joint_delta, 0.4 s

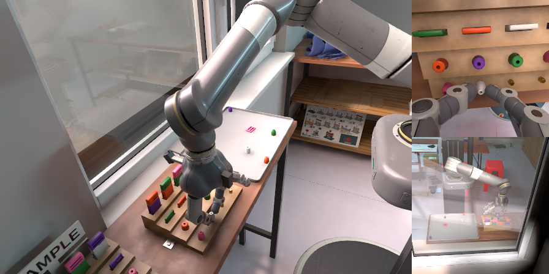R joints 12 58 73 103 144 -86 26, 487 318 48, -1 -6 -100, -17 -98 6, 10, tips 0 -17 176, 30 118 163, 0 16 178, -30 118 163. Torso joints 731. Camera 271 692 552, 40 -72 -56, -90 -44 -8

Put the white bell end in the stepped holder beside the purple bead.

R499503497501495504501490t500502499i500500499m500498499r500500500
